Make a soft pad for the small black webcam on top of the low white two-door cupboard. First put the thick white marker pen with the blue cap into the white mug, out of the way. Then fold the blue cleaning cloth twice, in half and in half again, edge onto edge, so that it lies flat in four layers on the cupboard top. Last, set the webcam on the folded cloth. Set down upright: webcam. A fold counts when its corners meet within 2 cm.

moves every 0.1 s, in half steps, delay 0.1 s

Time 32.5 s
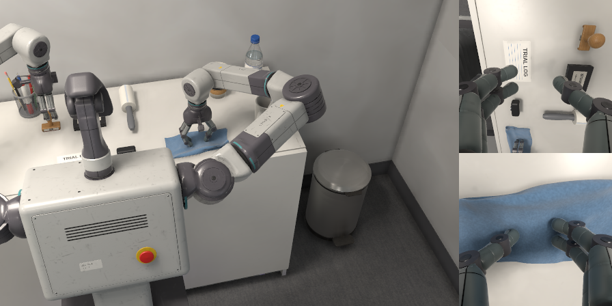C545 R474823581498600500404499474037t500472645i512526646m488526647e550736532 L364779567500600500476500597042t500530645i512471646m488471646e302731497

Rt500505500i500495500m500495500
R501502498499500502500t500505500i500495500m500495500
Rt500504500i500495500m500495500
Rt500504500i500495500m500495500
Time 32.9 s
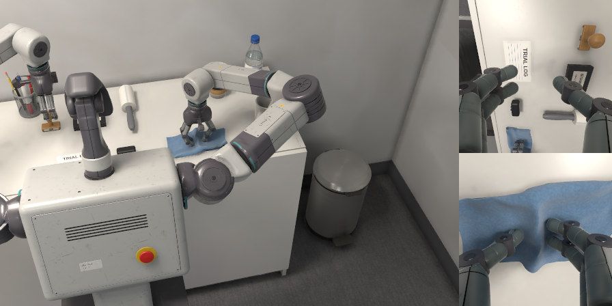C545 R474823582498600500404498474026t500478645i512521646m488521647e550736532 L364779567500600500476500597042t500530645i512471646m488471646e302731497

R499502497499500502500t500504500i500495500m500495500
Ri500495500m500495500
R500502496498500503500t500503501i500495500m500495500
Rt500503501i500495500m500495500
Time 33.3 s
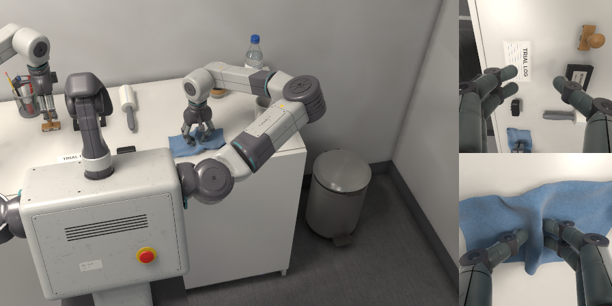C545 R474823582497600499404497474016t500482645i512516647m488515646e550736531 L364779567500600500476500597042t500530645i512471646m488471646e302731496

R502502497501500503500t500503501i500495500m500495500
Rt500504500i500495500m500495500
R499502497499500502500t500504500i500495500m500495500
R499502497t500504501i500495500m500495500
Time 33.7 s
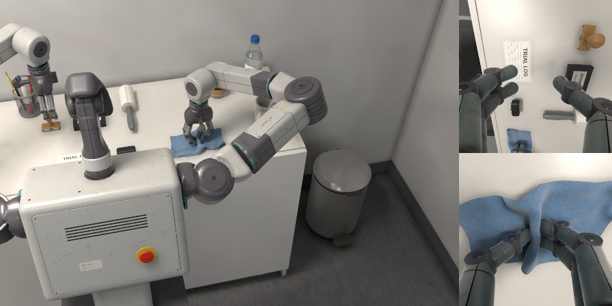C545 R474823582496600499404496474005t500488645i512510647m488509647e551737531 L364779567500600500476500597042t500530645i512471646m488471646e302731497

Ri500495500m500495500
Rt500499501i500494500m500494500
R500502496i500493499m500493499
R502500497t500504498i500496498m500496498
